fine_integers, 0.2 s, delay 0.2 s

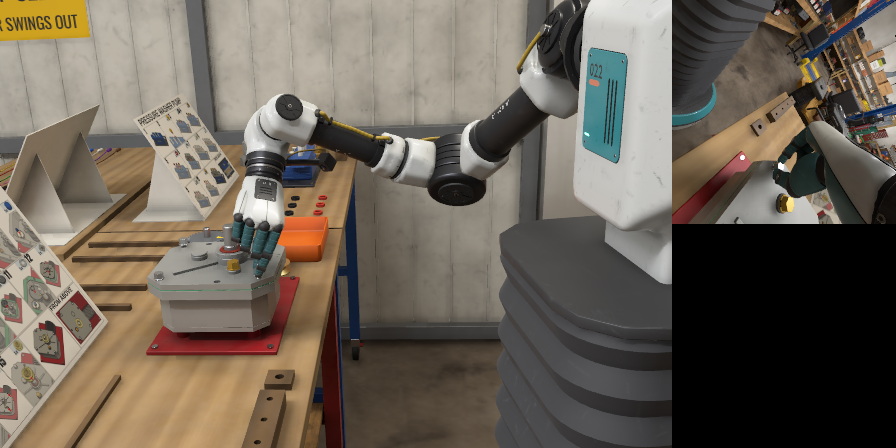R 453 -343 1021, 28 2 -96, -8 100 0, 1, tips 15 35 124, 16 58 125, 7 45 63, -10 43 56, -22 42 51. Base. Camera 414 702 1442, -8 -94 -32, -99 10 -4
45297,-34306,102113,-1094,28530,186,136,1510,3493,12397,1586,5765,12512,687,4494,6290,-999,4330,5563,-2192,4156,5054,0,0,0

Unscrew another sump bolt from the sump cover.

45329,-34266,102014,3460,28190,-538,968,1493,2884,12419,1485,6426,12519,686,4494,6385,-1029,4272,5586,-2152,4158,5046,4,1,1
